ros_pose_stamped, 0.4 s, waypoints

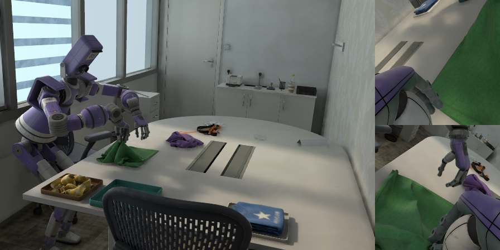R 476 -99 123, 0 0 -100, 15 99 0, 0, tips 15 37 124, 22 51 126, 7 52 126, -13 47 121. L 491 168 74, 0 0 -100, -85 53 0, 36, tips 15 -22 124, 21 -72 125, 4 -72 125, -12 -72 122. Base. Camera 1306 -2013 782, -22 94 -26, 97 24 6
right_pose: {position: {x: 0.4757, y: -0.0994, z: 0.1232}, orientation: {x: 0.073, y: 0.997, z: 0.000, w: 0.002}}
right_gripper: {position: 0.0000}
right_thumb: {thumb_x: 0.0150, thumb_y: 0.0367, thumb_z: 0.1241}
right_index: {index_x: 0.0216, index_y: 0.0506, index_z: 0.1257}
right_middle: {middle_x: 0.0070, middle_y: 0.0520, middle_z: 0.1257}
right_ring: {ring_x: -0.0125, ring_y: 0.0470, ring_z: 0.1212}
left_pose: {position: {x: 0.4906, y: 0.1677, z: 0.0743}, orientation: {x: 0.484, y: -0.875, z: -0.001, w: 0.000}}
left_gripper: {position: 0.0357}
left_thumb: {thumb_x: 0.0149, thumb_y: -0.0215, thumb_z: 0.1241}
left_index: {index_x: 0.0210, index_y: -0.0720, index_z: 0.1255}
left_middle: {middle_x: 0.0041, middle_y: -0.0723, middle_z: 0.1254}
left_ring: {ring_x: -0.0123, ring_y: -0.0724, ring_z: 0.1218}
base: {forward: 0.0000, left: 0.0000, turn_left: 0.000}

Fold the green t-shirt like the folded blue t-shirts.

right_pose: {position: {x: 0.5128, y: -0.1395, z: 0.0952}, orientation: {x: 0.134, y: 0.991, z: 0.001, w: 0.000}}
right_thumb: {thumb_x: 0.0214, thumb_y: 0.0801, thumb_z: 0.0977}
right_index: {index_x: 0.0173, index_y: 0.0227, index_z: 0.1094}
right_middle: {middle_x: 0.0048, middle_y: 0.0378, middle_z: 0.1174}
right_ring: {ring_x: -0.0125, ring_y: 0.0468, ring_z: 0.1211}
left_pose: {position: {x: 0.5174, y: 0.1806, z: 0.0934}, orientation: {x: 0.466, y: -0.885, z: -0.001, w: 0.000}}
left_gripper: {position: 0.0367}
left_thumb: {thumb_x: 0.0150, thumb_y: -0.0206, thumb_z: 0.1241}
left_index: {index_x: 0.0210, index_y: -0.0727, index_z: 0.1255}
left_middle: {middle_x: 0.0041, middle_y: -0.0730, middle_z: 0.1254}
left_ring: {ring_x: -0.0123, ring_y: -0.0729, ring_z: 0.1218}
